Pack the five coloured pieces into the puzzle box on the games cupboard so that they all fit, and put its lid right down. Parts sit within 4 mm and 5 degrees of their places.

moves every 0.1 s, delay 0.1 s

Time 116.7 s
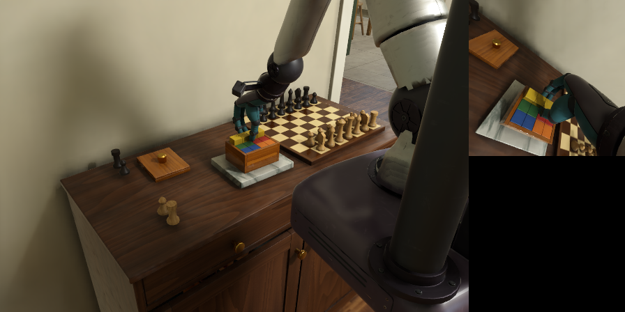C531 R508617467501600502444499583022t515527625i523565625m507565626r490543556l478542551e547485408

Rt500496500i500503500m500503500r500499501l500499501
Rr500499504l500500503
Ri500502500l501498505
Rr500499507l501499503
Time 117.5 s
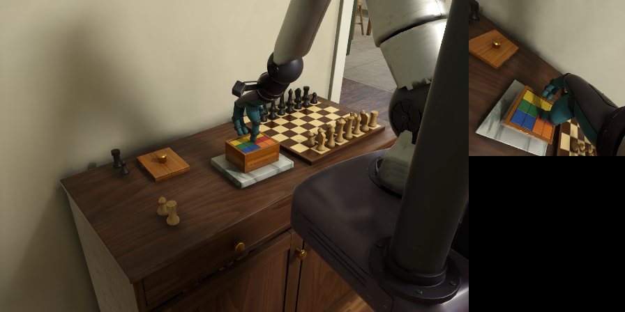C531 R508617467501600502444499583030t515524624i524569625m507569626r490540565l479539557e547485408

Rr500500501
Rt500499500
hold
R501498499
R500494499
R497489499500501501500t500501500
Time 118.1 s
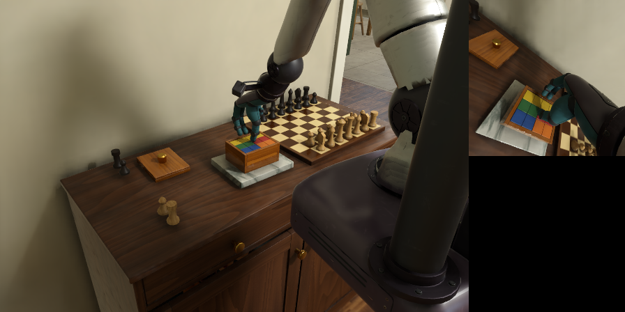C531 R508616467501600502444499583030t515524624i524569625m507569626r490540566l478539559e547485408

R491485499500503501500t500501500i500501500m500501500
R480487498500507500500
R469492497500511500500t500499500
R461496496500514500500i500501500
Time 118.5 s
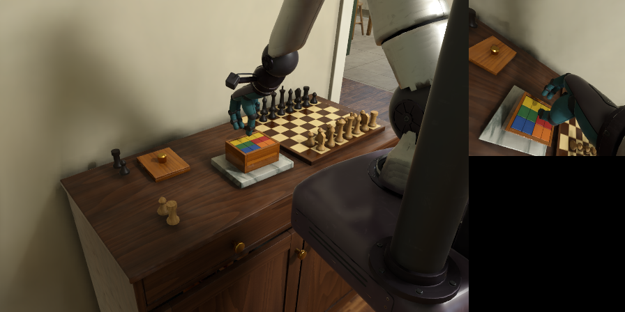C531 R504612467500600501448499586030t515524624i524569625m507570626r490540566l478539559e546483404

R458499495500516500500m500501500
R457500495500516500500t500499500
R457501495500516500500t500499500i500501500m500501500
R457501495500516500500
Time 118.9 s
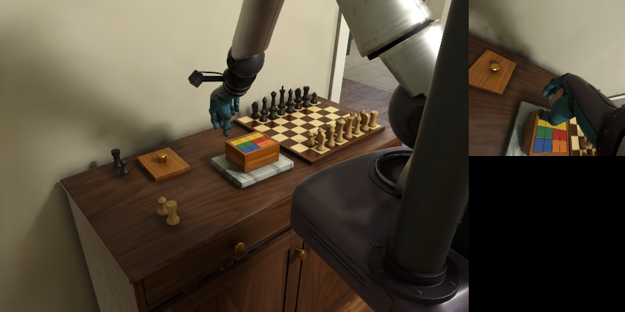C531 R490612466500600500465500594032t515523624i524570625m507570626r490540566l478539559e525486391

R457502495500516500500t500499500i500502500m500501500
R457502495501516500500
R457502495501516500500t500498500m500502500e452547471
R457501495500516500500e459547476
